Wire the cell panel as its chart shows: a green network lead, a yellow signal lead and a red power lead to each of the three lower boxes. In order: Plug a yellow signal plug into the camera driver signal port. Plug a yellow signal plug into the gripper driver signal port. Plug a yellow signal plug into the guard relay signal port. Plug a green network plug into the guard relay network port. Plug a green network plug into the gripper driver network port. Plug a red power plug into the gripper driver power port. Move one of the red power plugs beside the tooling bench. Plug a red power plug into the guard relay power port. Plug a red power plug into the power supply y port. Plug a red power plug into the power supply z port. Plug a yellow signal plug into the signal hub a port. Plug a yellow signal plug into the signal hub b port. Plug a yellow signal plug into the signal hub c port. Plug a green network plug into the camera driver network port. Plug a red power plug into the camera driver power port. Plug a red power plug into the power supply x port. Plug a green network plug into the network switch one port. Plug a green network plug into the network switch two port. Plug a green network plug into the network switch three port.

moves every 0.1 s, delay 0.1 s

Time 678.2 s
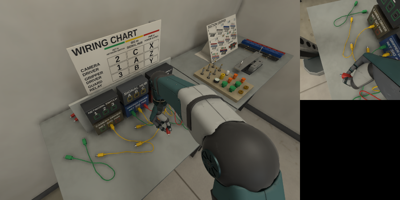C548 R522642330559569459432570521003t515534624i516559625m507545563e537556269 E553549

R492493507509515500500
R493494507509516501500
R494495507509516501500
R495494508508516502500
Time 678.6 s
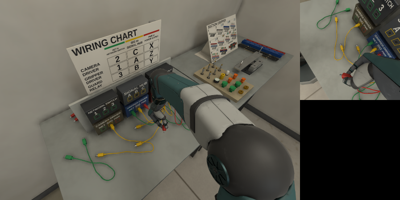C548 R518640333549575456439566544003t515534624i516559625m507545563e537553266 E553549

R496494509508516502500
R497495509508516502500
R497496509508516503500
R497496510508516503500
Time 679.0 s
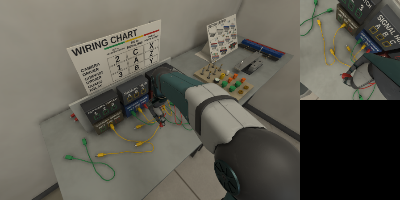C548 R516638336536581455450558564003t515534624i516559625m507545563e538551264 E553549

R498496510507516503500
R499496510507516504500
R499496510507516504500
R499496509507516505500
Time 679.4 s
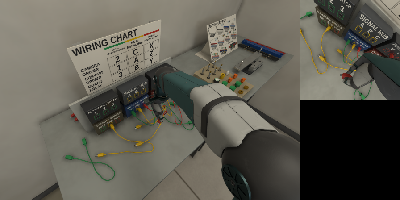C548 R514637341522587457465549580003t515534624i516559625m507545563e540549262 E553549

R499497509507516505500
R500496509507516505500
R500496509507516506500
R500497509506516506500
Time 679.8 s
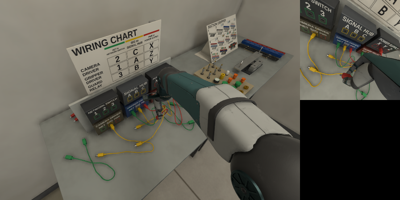C548 R513636345505592462482538591003t515534624i516559625m507545563e541547259 E553549

R501496509506515506500
R502497509506515506500
R503497509506516507500t503517494i503483493
R504496510506516507500
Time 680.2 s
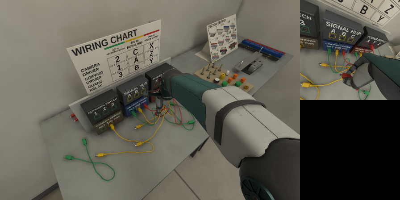C548 R513635349489595470500530595003t515534624i516559625m507545563e543545257 E553549

R505495510506515507500
R506496511505515507500
R508497511505516508500
R509497513505516508500
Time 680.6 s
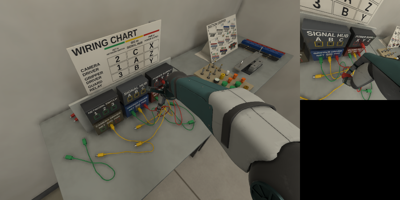C548 R514633354473595482519524595003t516534624i516559625m507545563e544544255 E553549

R510496513505515508500
R511496514505515508500
R512496515505515508500
R514496516505515508500
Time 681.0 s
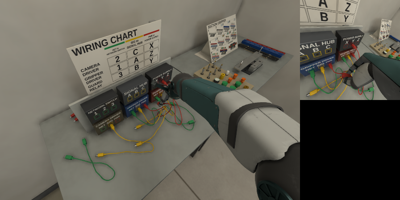C548 R518631360460591496538521590003t516534624i516559625m507545563e546544255 E553549

R514496516505515509500
R514496514505514508500
R513497512504511507500
R510497510503508505500
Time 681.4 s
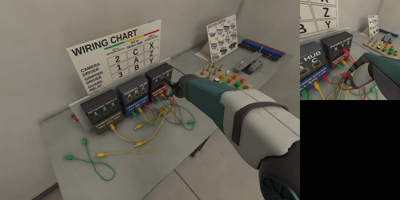C548 R522629367450586511553520582003t516534624i516559625m507545563e547544256 E553549

R508498508502506504500
hold
R503500501501501501500
R501500500
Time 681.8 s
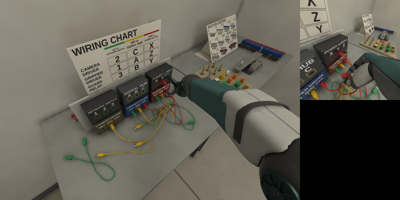C548 R525629370447583517558521579003t516534624i516559625m507545563e548544257 E553549

R501500500500500500500
hold
hold
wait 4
R501498502500501501500
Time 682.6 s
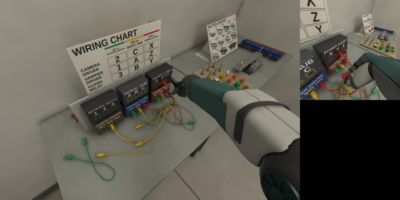C548 R525629370447583517558521579003t516534624i516559625m507545563e548544257 E553549

R504497505501503502500
R508496509502505503500
R511496513502507504500
R512496516503508505500
